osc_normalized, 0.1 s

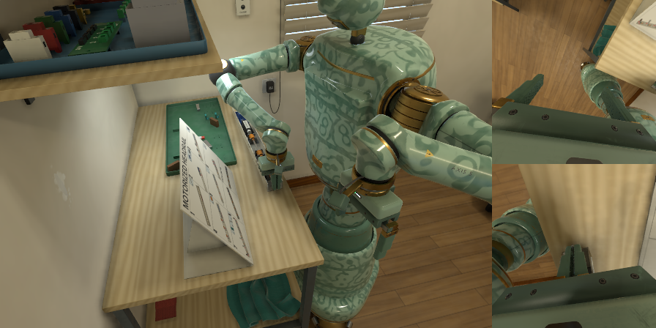R 296 -20 31, 1 1 -100, 99 -14 1, 4. L 310 385 247, 0 1 -100, 0 -100 -1, 110. Base. Camera 641 679 735, -26 -75 -61, -93 37 -6

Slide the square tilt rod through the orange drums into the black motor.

[-0.003, -0.050, 0.002, 0.000, 0.000, 0.000, 1.00, 0.000, 0.000, 0.000, 0.000, 0.000, 0.000, -1.00, 0.000, 0.000, 0.000]
